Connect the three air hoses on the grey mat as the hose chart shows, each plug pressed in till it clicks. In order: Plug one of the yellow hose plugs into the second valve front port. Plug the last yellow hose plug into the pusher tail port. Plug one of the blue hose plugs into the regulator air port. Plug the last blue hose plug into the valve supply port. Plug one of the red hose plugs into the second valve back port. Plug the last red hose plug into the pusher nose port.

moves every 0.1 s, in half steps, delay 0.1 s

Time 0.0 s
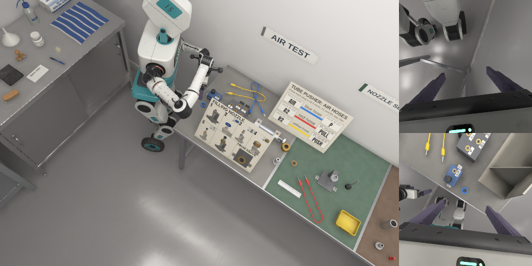C563 R539883515500600500483500402128e508828448 L544967600500600500517500598128e493926649

hold
B495500500
B484500500
B469500500
B456500500
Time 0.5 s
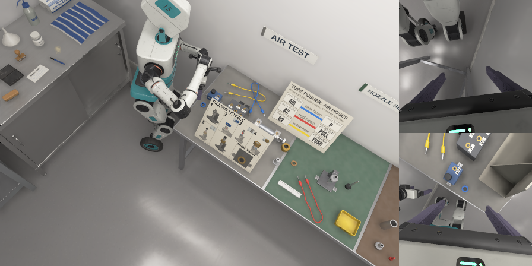C563 R533883516500600500483500402128e501828449 L538967602500600500518500598128e487926650

B447500500
B443500500
B445500500
B453500500
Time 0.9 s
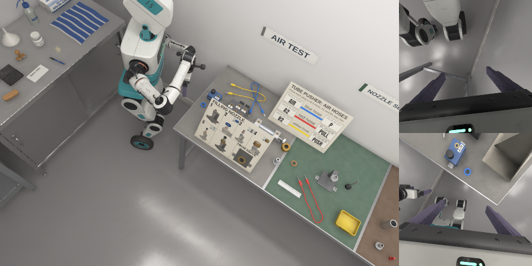C563 R511883520500600500483500402128e484828452 L517967605500600500518500598128e469926653

B464500500
B478500500
B493500499
B501500493
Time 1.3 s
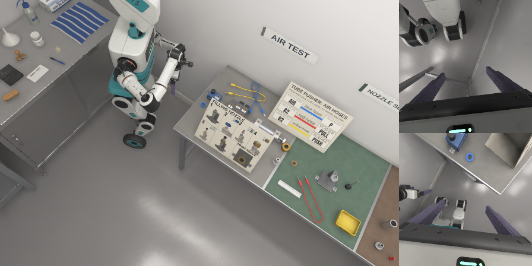C563 R497883523500600500482500402128e467828455 L503966608501600500518500598128e452926656

B502500483
B500500472
B499500462
R499500498 B499500453
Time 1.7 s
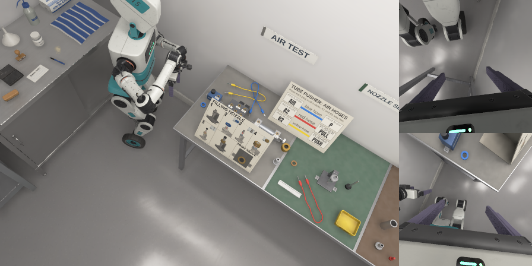C563 R495883518500600500476500403128e461828453 L505967603500600500524500597128e456926655

L501500497 B500500444
B500500437
B500500432
B500500427
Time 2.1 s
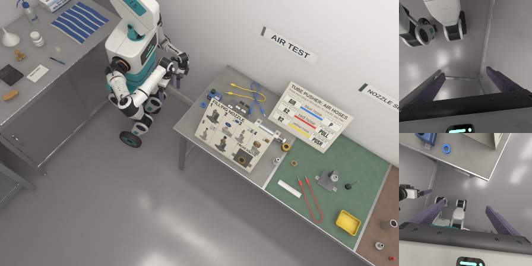C563 R483883506500600500459500409128e440828449 L509967587500600500541500591128e469926648

B500500424
B500500422
B500500422
B500500423
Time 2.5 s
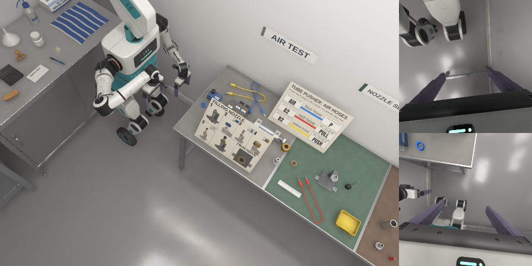C563 R462883493500600500437500422128e402828449 L508967564500600500563500578128e487926631

B500500426
B500500430
B500500436
B500500443
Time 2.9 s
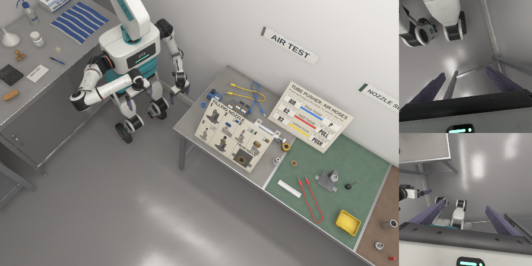C563 R445883487500600500423500436128e381828454 L504967548500600500577500564128e496926620

B500500451
B500500460
B500500469
B500500480
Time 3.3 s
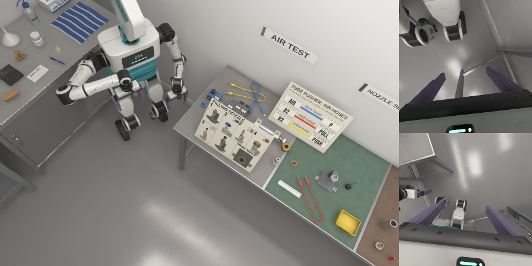C563 R432883484500600500415500448128e362828462 L499967537500600500585500552128e501926608

L501500502 B500500490
R503500501
hold
hold
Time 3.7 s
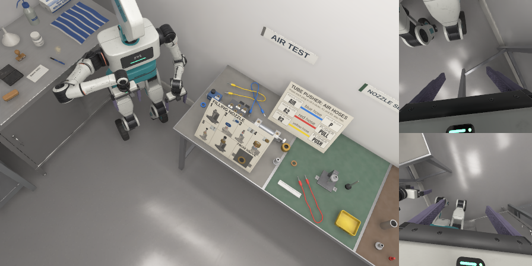C563 R430883484500600500413500450128e358828465 L498967535500600500587500550128e502926605

hold
L483476489500500500460e562482479
L466450480498500501460e612460454
L469424476495500507460e613448444
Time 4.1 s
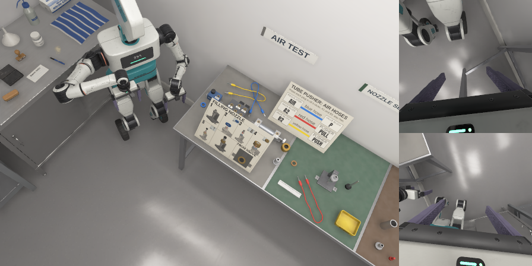C563 R430883484500600500413500450128e358828465 L496963533500600499587500550128e508925603

L476406472490500519500e594446450
L492394470482500533460e594434484
L509388467476500543460e600418527
L522386470472492545460e594404558
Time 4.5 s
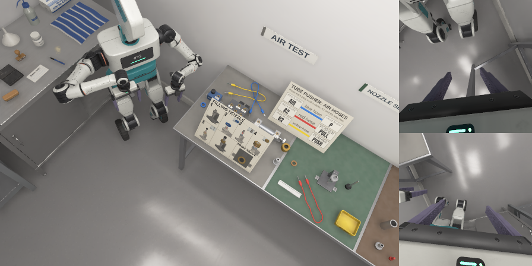C563 R430883484500600500413500450128e358828465 L492942527484598489585520549080e530913594

L531384469471482543473e567418571
L539384471469476540500
L546388472470474537500
L553390473470472533500e499478560
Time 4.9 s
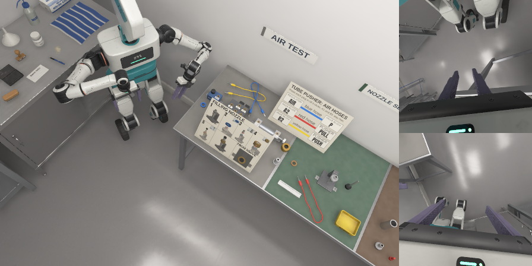C563 R430883484500600500413500450128e358828465 L501915520457582462564557551042e545894611

L559390474470470528500e490494549
L563392477471468525500e484506537
L567392476470468524500e481516524
L570394477468468520500e482520512
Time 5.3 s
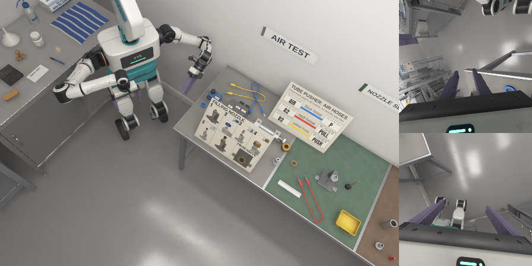C563 R430883484500600500413500450128e358828465 L512894516454564438541577549042e543893618

L572394481467466518500e483522503
L576394481468466516500e488520495
L577396482468466513500
L578398484466466510500e493518479
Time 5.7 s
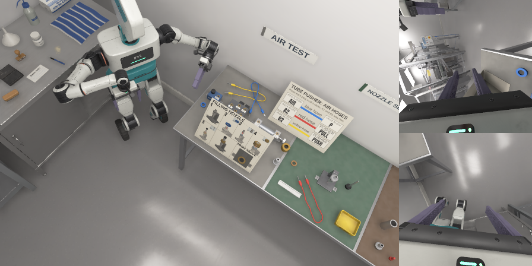C563 R430883484500600500413500450128e358828465 L528871511465541416519591536042e540897619

L579398486465466508500e495520471
L581398485467468507500e502510471
L582400487468468504500
L584402490467468502500
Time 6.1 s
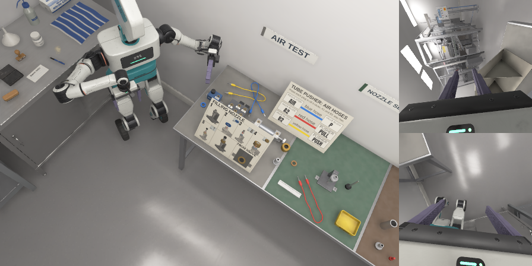C563 R430883484500600500413500450128e358828465 L546848508486517402507598516042e540899614

L585402492466468501500
L585402492467468498500
L586404494468468495500
L585404496469470494500
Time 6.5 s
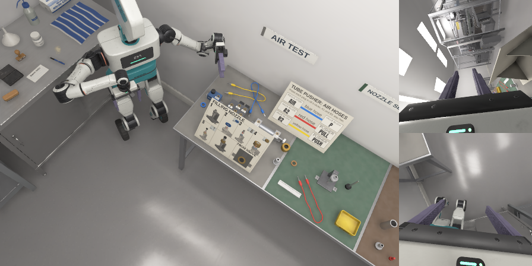C563 R430883484500600500413500450128e358828465 L565826506510492401506600493042e543897609

L586406498470472491500
L589408499469472490500
L589410499471472489500
L587410500473474488500
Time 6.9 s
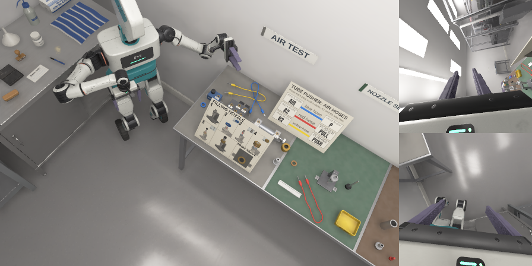C563 R430883484500600500413500450128e358828465 L584806505529469409516595473042e547893600

L588410502473476488500
L589414503474478487500
L588416506476478486500
L589416508479478487500
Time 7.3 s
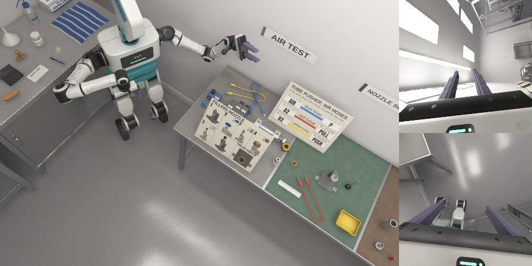C563 R430883484500600500413500450128e358828465 L606784506540447425532584457042e552883586

L589418508483480489500
L588418510492482493500
L587420513498482497500
L588420515500484500500
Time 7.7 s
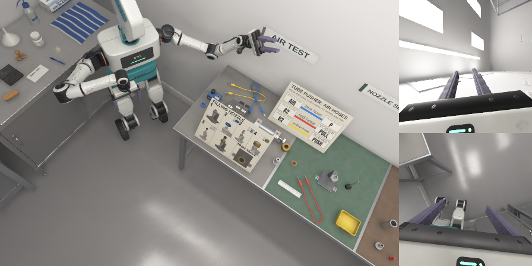C563 R430883484500600500413500450128e358828465 L622767507545439435543579456042e555870581

L587426513501486502500
L571442513
L551460509500496500500
L527478503
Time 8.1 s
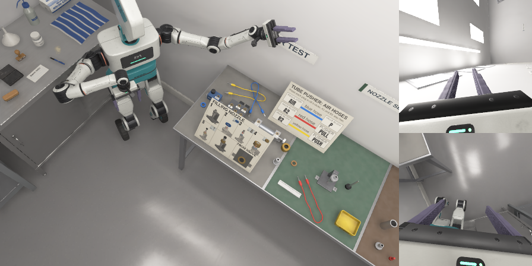C563 R430883484500600500413500450128e358828465 L639753510550439439546579459042e556848575

hold
L502502499501500502500
hold
hold
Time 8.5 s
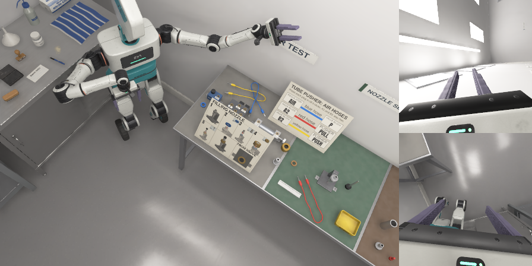C563 R430883484500600500413500450128e358828465 L641751510550439439546579459042e555842573

hold
B507500499
B519500497
B533500495
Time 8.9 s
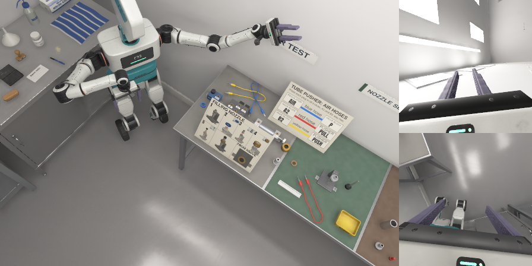C563 R430883483500600500413500450128e359828464 L641750509550439439546579459042e555842572

B544500493
B553500492
B558499491
B561499490
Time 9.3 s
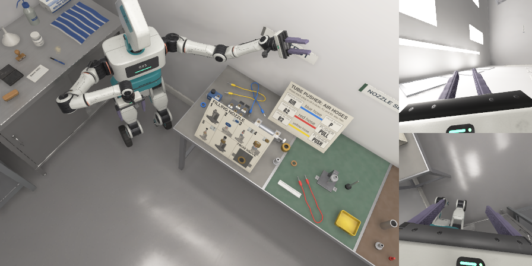C563 R440883462500600500412500452128e368828444 L651751482549439437545579458042e567842547

B560499490
B556500491
B549500492
B540500493
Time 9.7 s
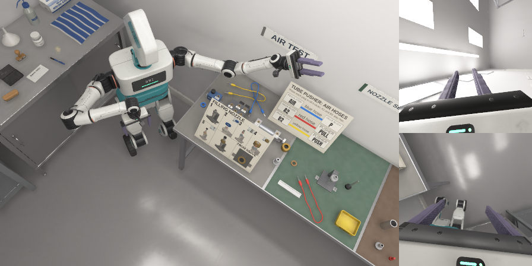C563 R448883441500600500411500455128e375828428 L660751456547439436544579457042e576842526

B529500495
B516500498
hold
hold
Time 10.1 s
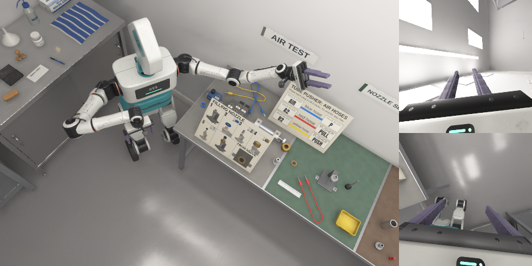C563 R452883431500600500410500456128e379828417 L664751443546439436543579456042e582842512

hold
hold
L503502496
hold
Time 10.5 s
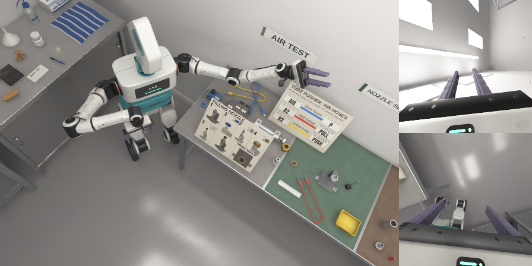C563 R452883432500600500410500456128e379828417 L664751445546439436543579456042e582842513

hold
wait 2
L502504499
L508512498501496502500
L516524496504492503500
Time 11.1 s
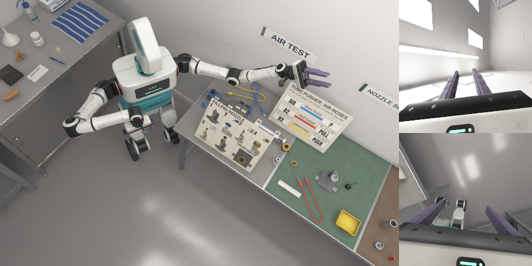C563 R452883432500600500410500456128e379828417 L664751445546439436543579456042e582842512

L523536496505488502500
L528548496507484501500
L533558498506478499500e510532513
L537566505509474495500e510540522
